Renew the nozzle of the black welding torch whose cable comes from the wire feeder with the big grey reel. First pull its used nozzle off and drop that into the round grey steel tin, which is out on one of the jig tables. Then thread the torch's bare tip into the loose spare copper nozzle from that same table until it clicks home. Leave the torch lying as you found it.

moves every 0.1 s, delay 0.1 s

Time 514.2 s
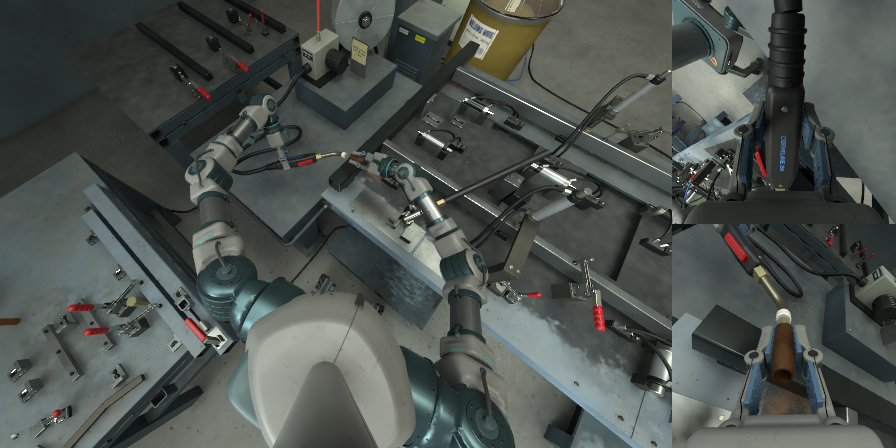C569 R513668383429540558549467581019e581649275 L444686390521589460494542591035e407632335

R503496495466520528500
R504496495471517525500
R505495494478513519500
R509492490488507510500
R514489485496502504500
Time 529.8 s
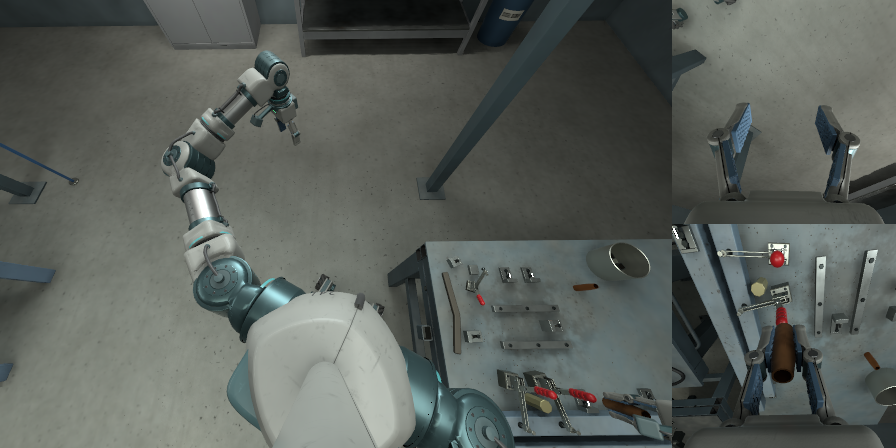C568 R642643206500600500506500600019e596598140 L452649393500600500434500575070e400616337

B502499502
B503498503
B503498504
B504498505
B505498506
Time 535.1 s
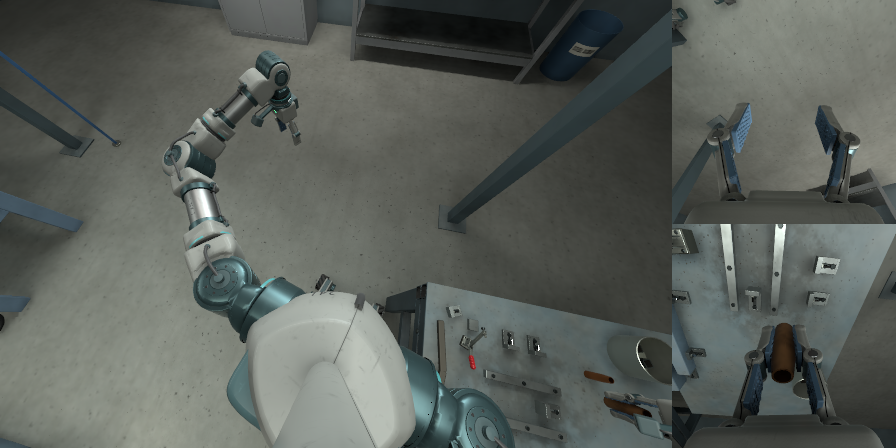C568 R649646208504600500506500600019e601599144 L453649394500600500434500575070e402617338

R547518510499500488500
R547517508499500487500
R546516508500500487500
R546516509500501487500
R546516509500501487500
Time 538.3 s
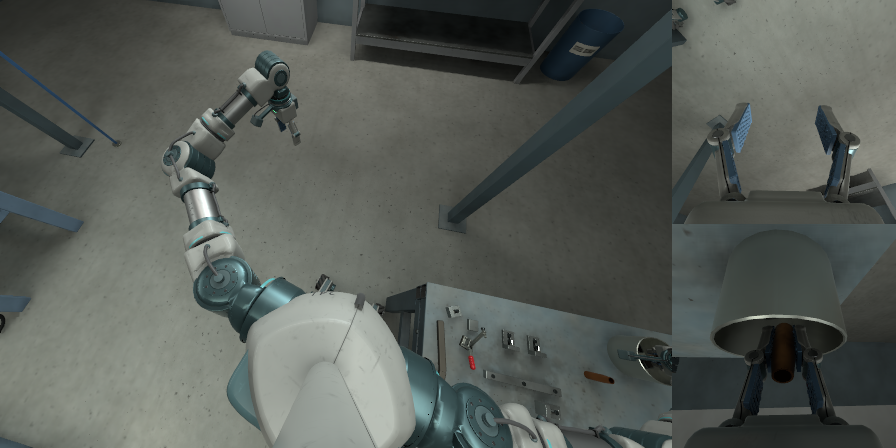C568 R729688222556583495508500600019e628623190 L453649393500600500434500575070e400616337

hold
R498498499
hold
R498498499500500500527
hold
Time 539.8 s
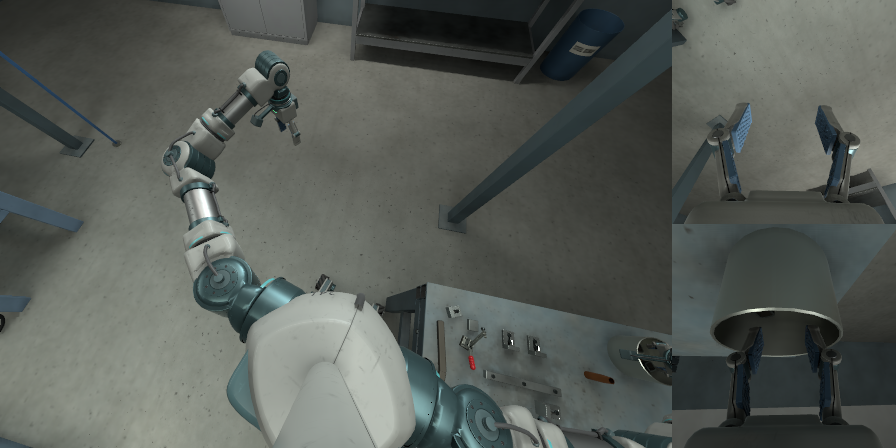C568 R729685222556583495508500600046e628621188 L453649393500600500434500575070e400616337

R489455499500499501500
R481455495500498505500
R474464491500497510500
R470480487500495514500
R469494485500494517500
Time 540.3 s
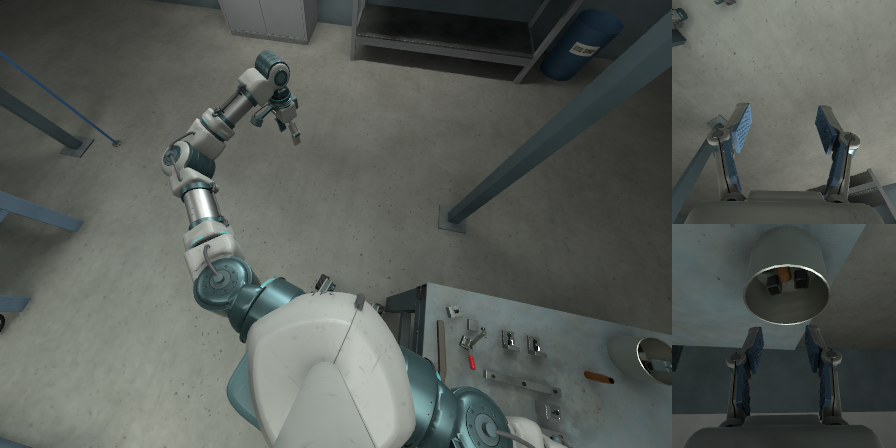C568 R717666218543590498502501600046e625613177 L453649393500600500434500575070e401616337

R470503484499494518500
R470506484499495518500
R469509483500495518500
R468512483500494518500
R466519481500494518500
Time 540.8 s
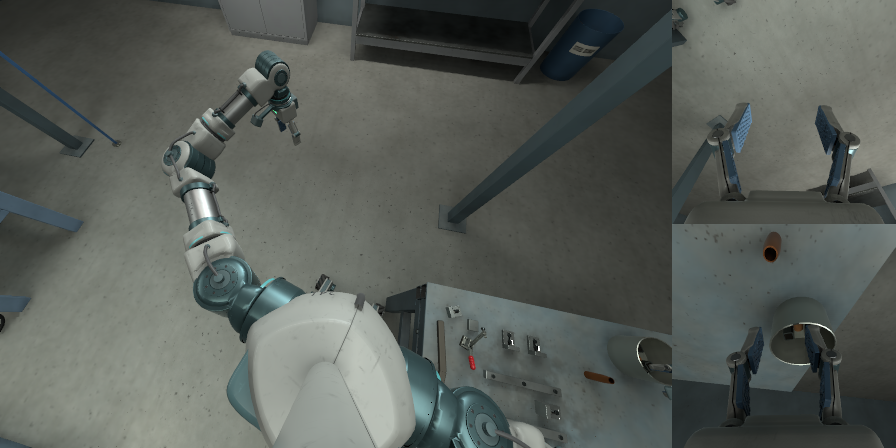C568 R703671210516599500492501600046e623611172 L453649393500600500434500575070e401616337

R467523482500495516500
R478515488500497511500
R491504496
hold
R498499499
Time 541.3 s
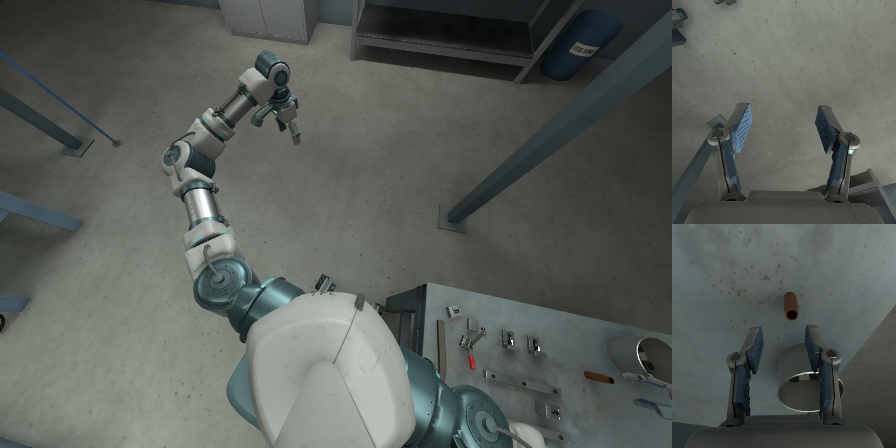C568 R694678205500600500487500599046e622611170 L453649393500600500434500575070e401616337

R498501500
R495514505
R493528510
R494530509
R497524503
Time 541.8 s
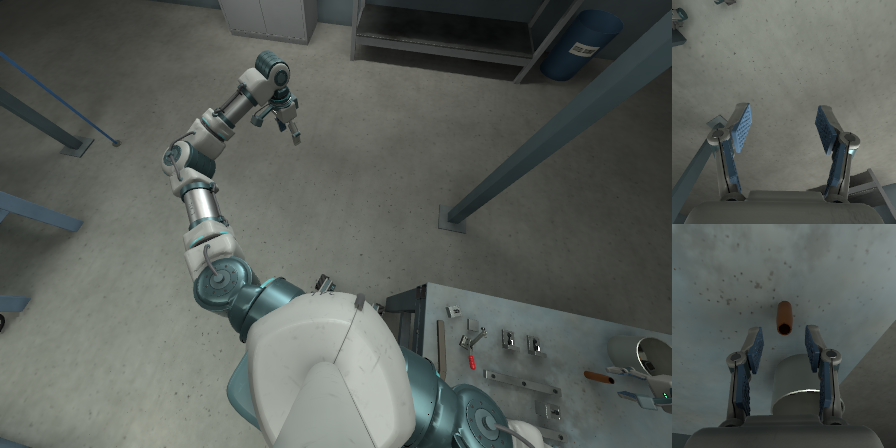C568 R692688208500600500487500599046e623613172 L453649393500600500434500575070e401616337

R498520500
R498519499
R499518499
R499517500
R499510500
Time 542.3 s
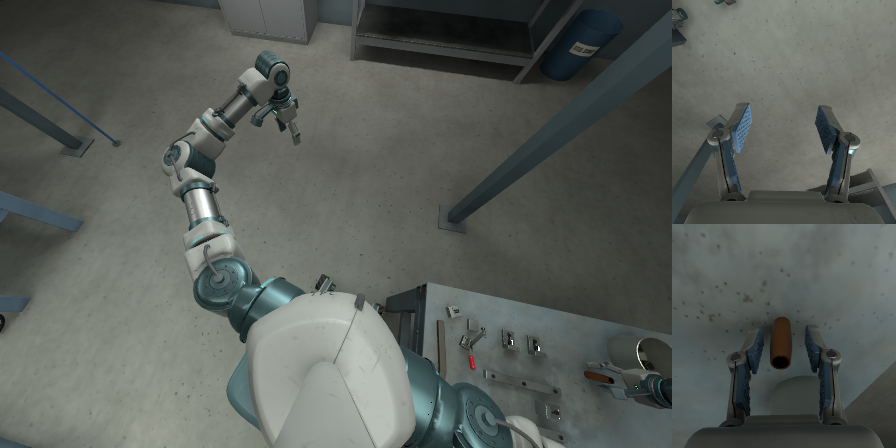C568 R692700208500600500487500599046e624616175 L453649393500600500434500575070e401616337

hold
hold
R499498500500500499460
R499498500500500500460
R499498499500500500460
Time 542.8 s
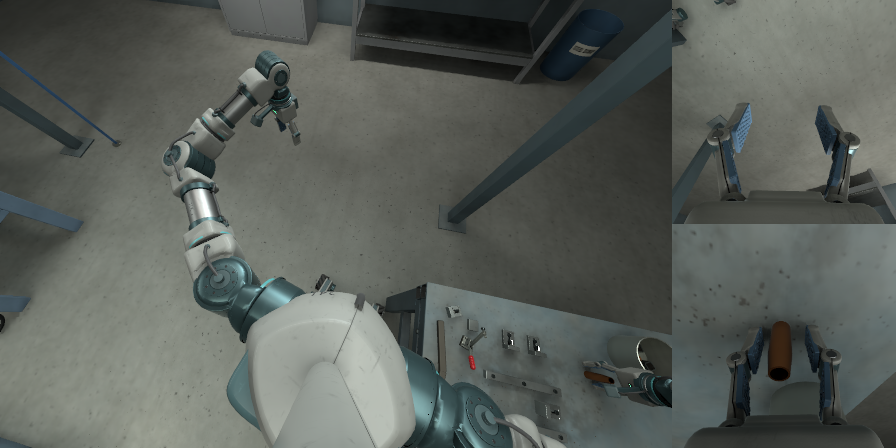C568 R692701208500600500487500599037e624616176 L453649393500600500434500575070e401616337

R499498500500500500463
R498498500
hold
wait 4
R499494499
R499475500
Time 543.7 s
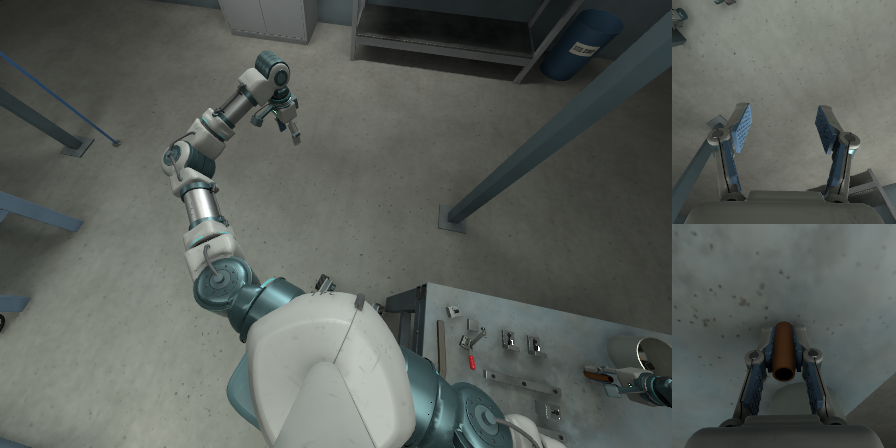C568 R692701208500600500487500599019e624616175 L453649393500600500434500575070e401616337

R498453500
R496442499
R493442499
R484446499500502500500
R474450499500503500500e487489477
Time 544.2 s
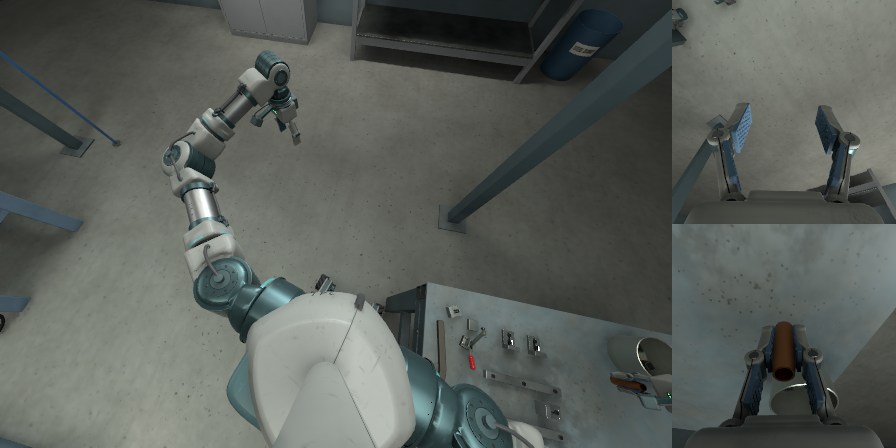C568 R690676208500600500488500599019e620608166 L453649393500600500434500575070e401616337

R463457498500504501500e484492474
R454465498500505501500e481489473
R450471498500505501500e478487473
R449473498500505502500e478490475
R449472498500506502500e478492477
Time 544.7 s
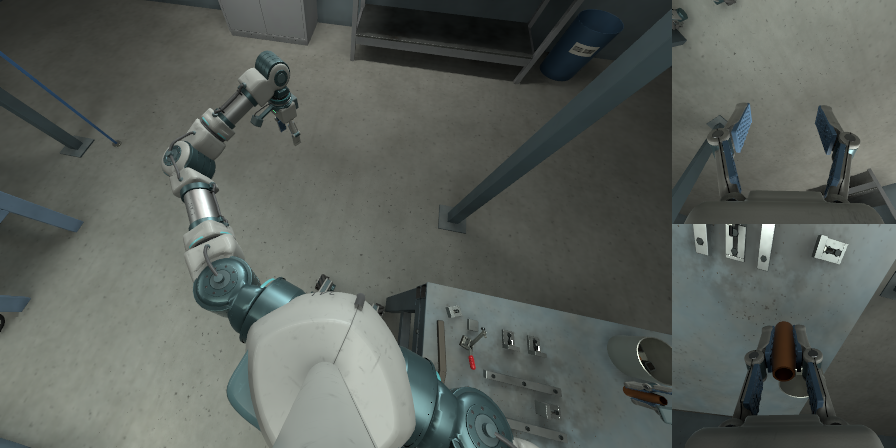C568 R669656207502600500496500600019e608602150 L453649393500600500434500575070e401616337

R448473498500506502500e478492479
R447474498500506501500e478494481
R451475498500505501500
R469484498500503502500
R488494499
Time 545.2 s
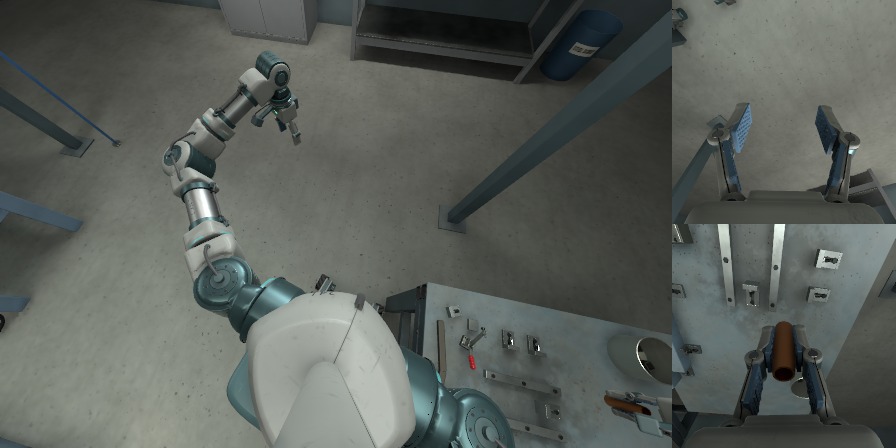C568 R643644206502600500505500600019e597599140 L453649393500600500434500575070e401617338

hold
hold
hold
hold
hold
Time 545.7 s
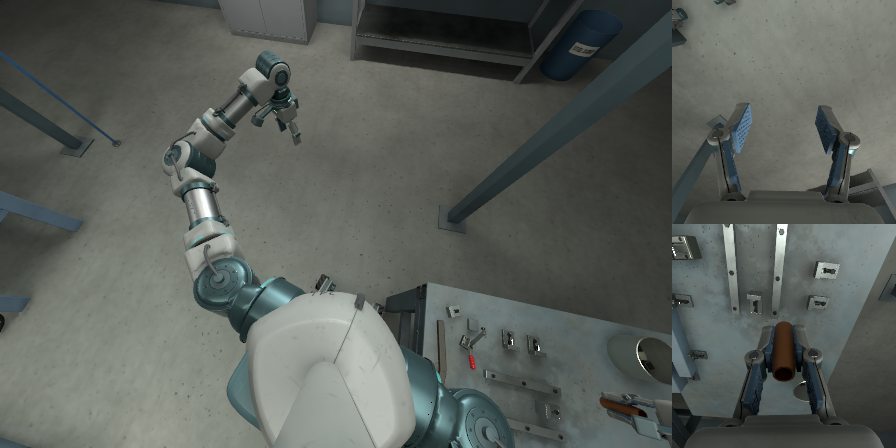C568 R642643206500600500506500600019e597599140 L453649393500600500434500575070e401617338

R500499499
hold
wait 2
B499501499
B494502494
B488504488
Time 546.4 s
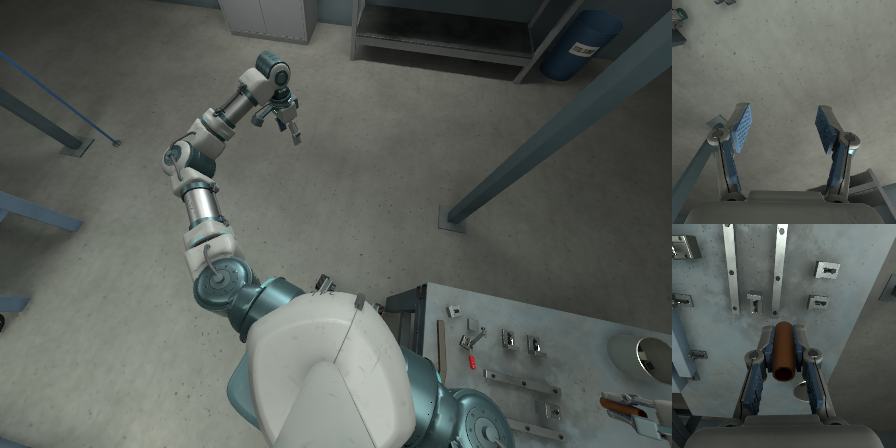C568 R642644206500600500506500600019e596599139 L453649393500600500434500575070e401617337

B482507482
B476510475
B469512469
B464514463
B459517458
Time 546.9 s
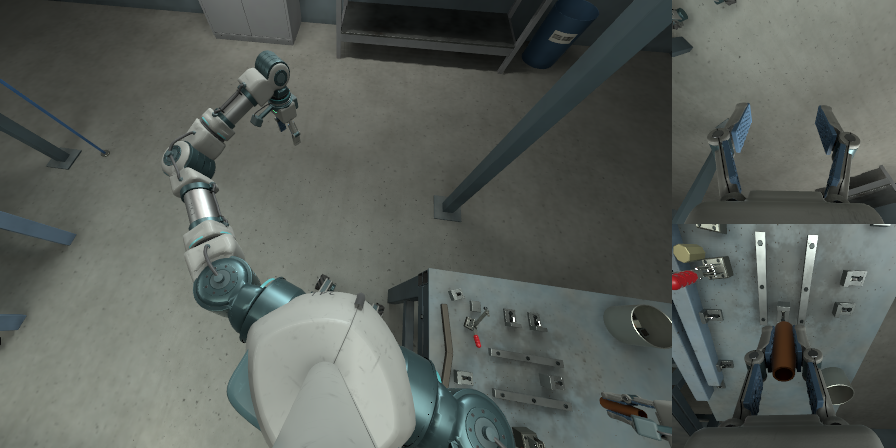C568 R642644206500600500506500600019e593599137 L452649393499600500434500575070e400616337

B454519453
B449521448
B445523444
B443524441
B439526437
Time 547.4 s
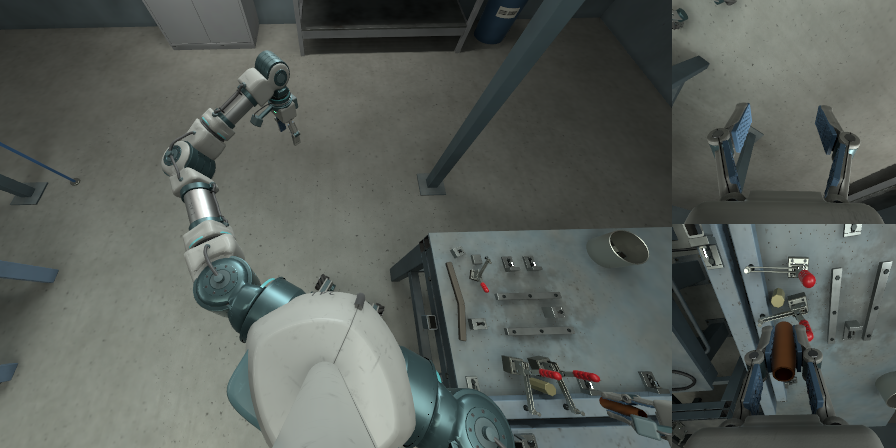C568 R641644207500600500506500600019e591599136 L452649394499600500434500575070e400617338

B437527435
B435528433
B434529431
B433530430
B433529431
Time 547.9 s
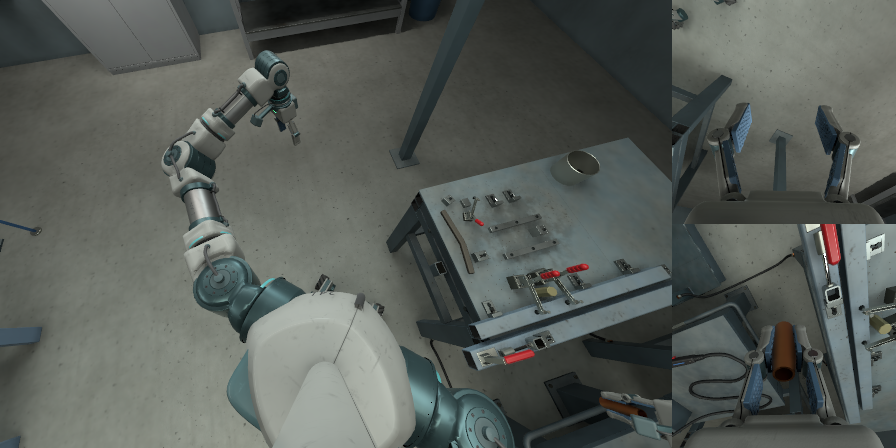C568 R641644207500600500506500600019e590599136 L452649394499600500434500575070e400617338

B433529431
B435528432
B436528433
B439527436
B442525440
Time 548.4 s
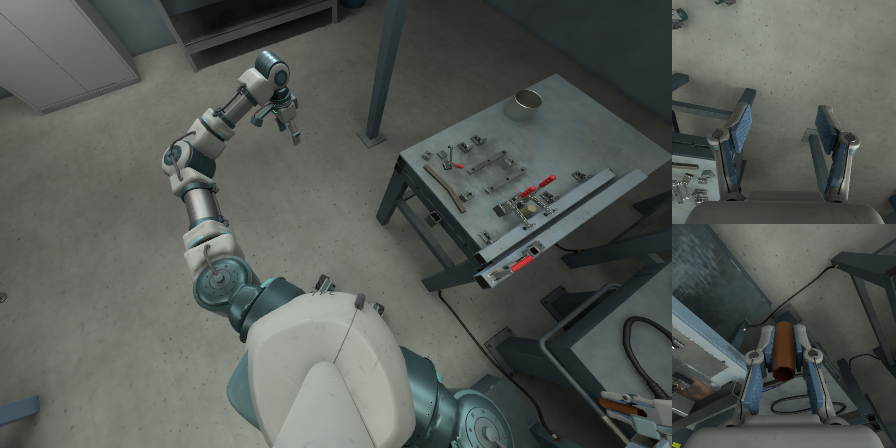C568 R641644207500600500506500600019e591599136 L452649394499600500434500575070e400617338

B445523443
B448522446
B453520452
B457517456
B462515461
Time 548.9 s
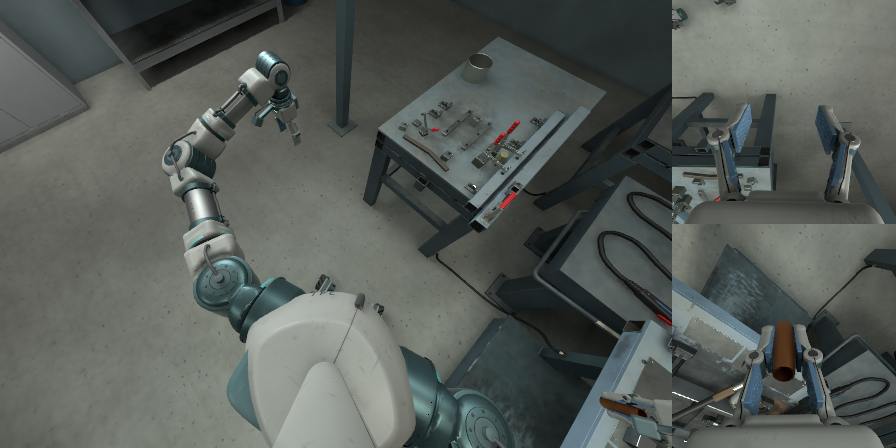C568 R642643207500600500506500600019e594599138 L453649394500600500434500575070e401617338

B468513467
B474510474
B480508480
B486506485
B492503492
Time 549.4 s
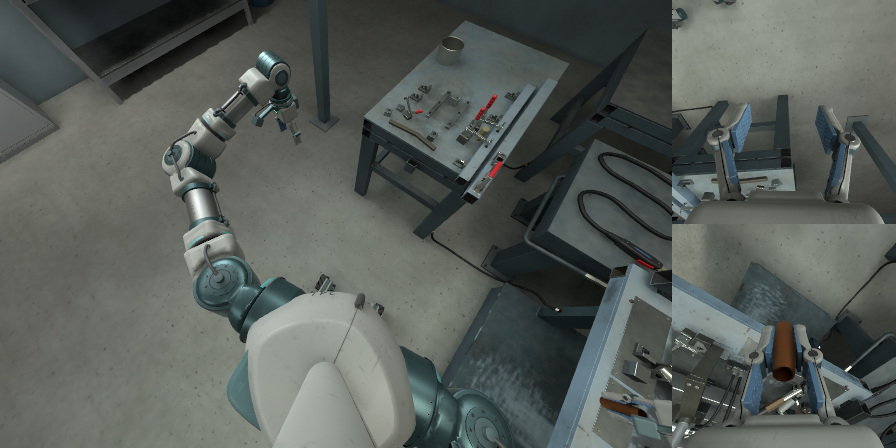C568 R642643207500600500506500600019e597599140 L454649394500600500434500575070e402617338

hold
hold
hold
hold
hold
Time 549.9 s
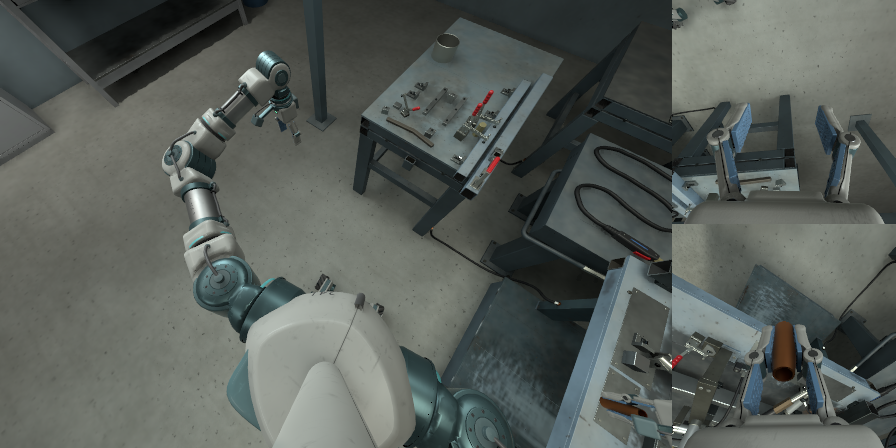C568 R642643206500600500506500600019e597599140 L453649393500600500434500575070e401617337

hold
hold
hold
B502500497
B507501491
B512501485
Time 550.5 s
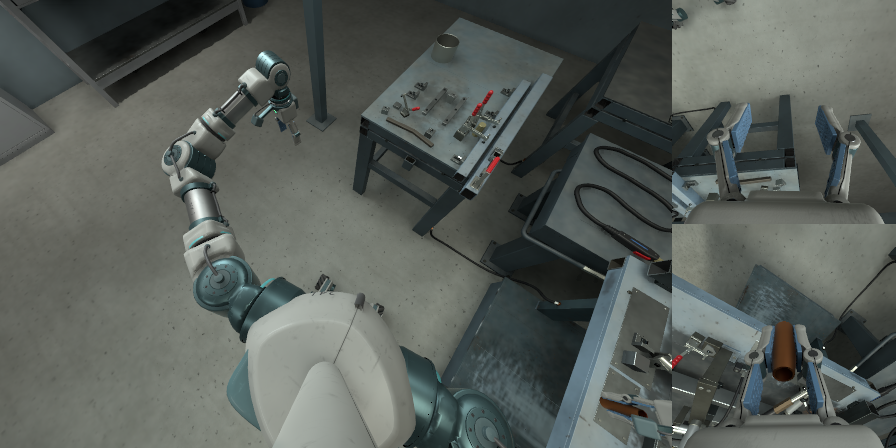C568 R642643207500600500506500600019e597599141 L453649394500600500434500575070e402617339

B517501478
B522502471
B527502465
B532502459
B537502453
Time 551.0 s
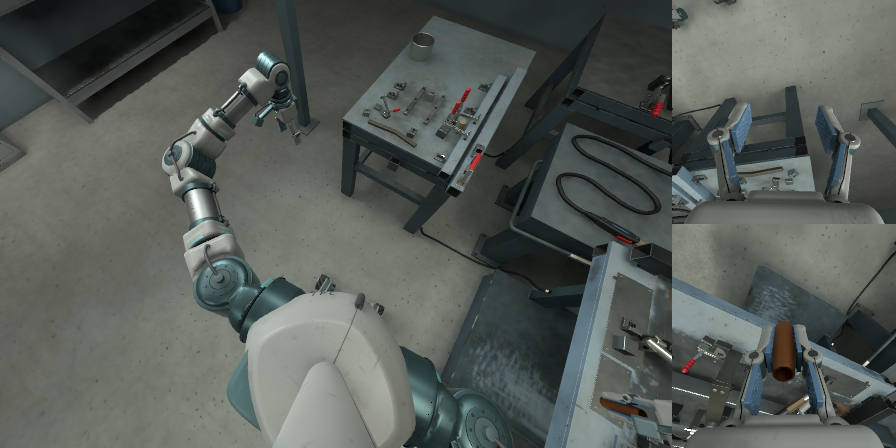C568 R643643207500600500506500600019e598599141 L454649394500600500434500575070e402617338

B540503447
B545503442
B549503437
B552502433
B554502429
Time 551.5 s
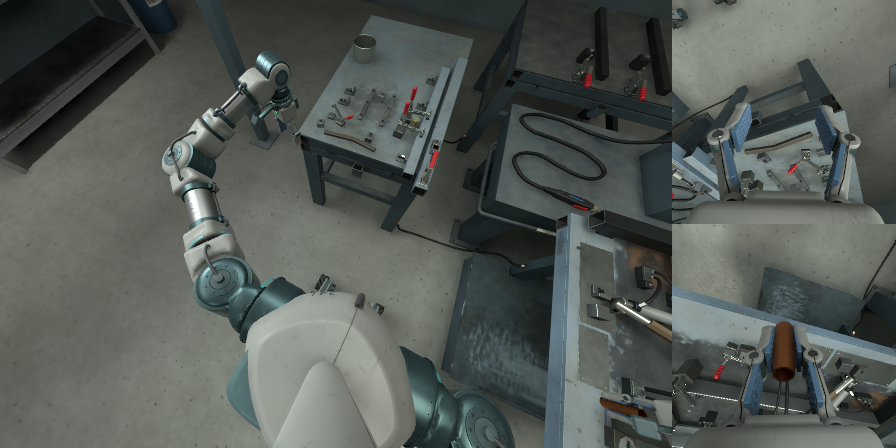C568 R643643206500600500506500600019e597599140 L454649394500600500434500575070e406617343

B557502426
B560503423
B562502419
B563502417
B564502417
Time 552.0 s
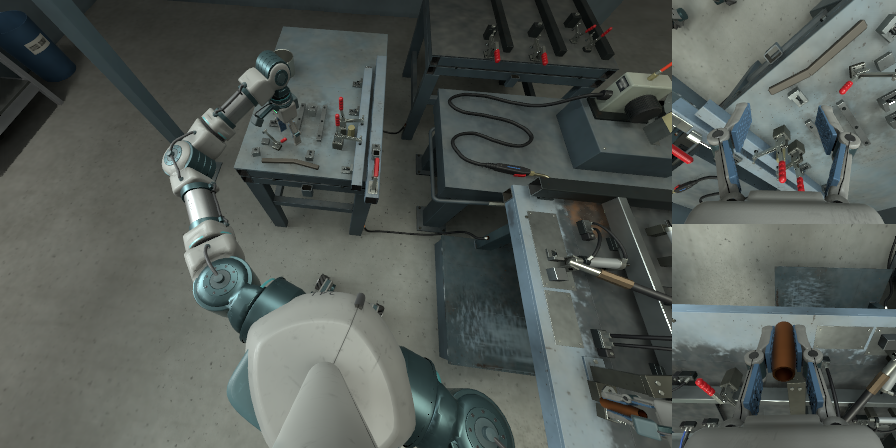C568 R643643206500600500506500600019e597599140 L454649393500600500434500575070e407617343

B566502415
B566502415
B565502415
B565502416
B563502418
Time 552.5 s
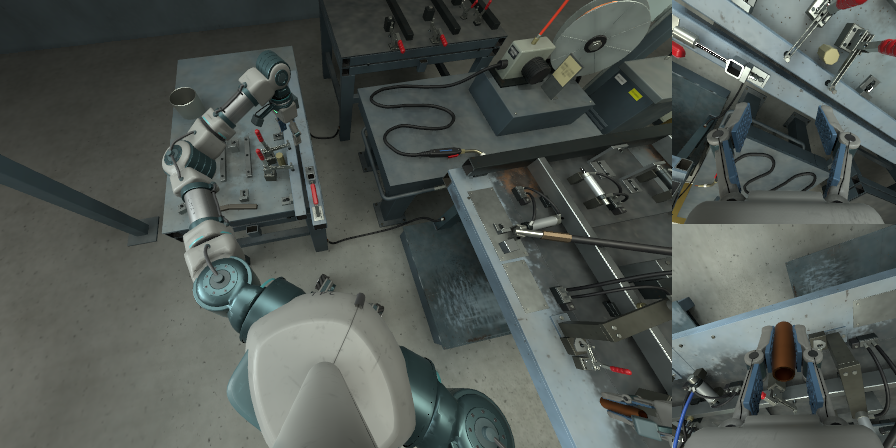C568 R643643206500600500506500600019e597599139 L454649393500600500434500575070e407616343

B562502420
B560502421
B558503424
B555503428
B552503433
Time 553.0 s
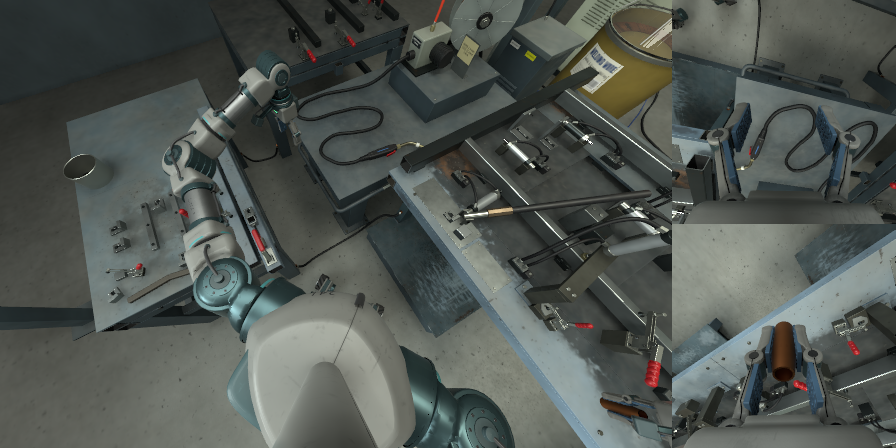C568 R643643206500600500506500600019e597599140 L454649393500600500434500575070e402616337

B549502437
B546502441
B541502447
B537502452
B533502457
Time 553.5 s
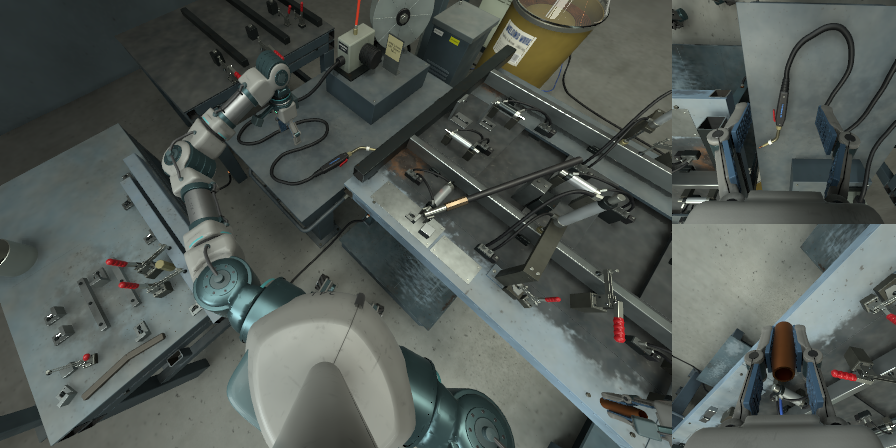C568 R642643206500600500506500600019e596599140 L453649393500600500434500575070e404616340

B528503463
B523502469
B518502476
B513501483
B508501490
